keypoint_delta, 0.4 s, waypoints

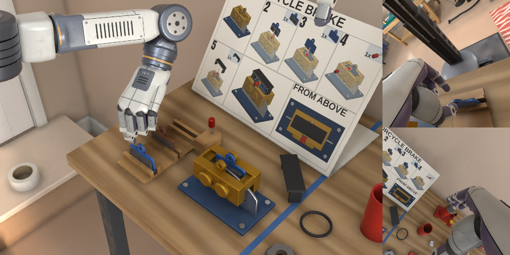R 177 235 502, 0 100 0, 68 0 74, 96, tips 15 -12 123, 21 106 124, 4 106 125, -13 107 122, -28 104 102. L -118 599 689, -2 100 -3, 48 4 88, 13, tips 15 -27 124, 16 -66 126, 6 -44 74, -10 -40 66, -22 -39 59. Camera 1554, -1 65 76, 100 2 0

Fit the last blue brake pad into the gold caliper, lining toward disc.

R500499500 L501503500503500493495500510t500499500i500500500m500501500r500500500l500500500
